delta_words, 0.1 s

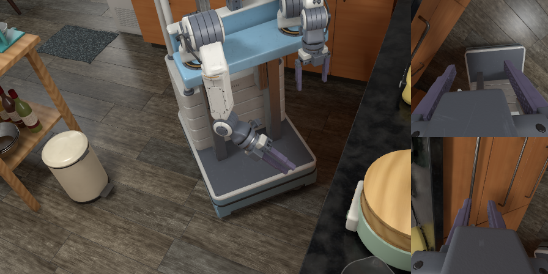R 88 1050 784, 71 64 -30, -60 77 22, 26. L 201 944 1046, 0 100 0, -95 0 -31, 80. Camera 1889, -12 74 67, 99 16 0

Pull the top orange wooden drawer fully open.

R right 44 down 29 near 22 tipnear 1 cw 4 tipright 6 L right 0
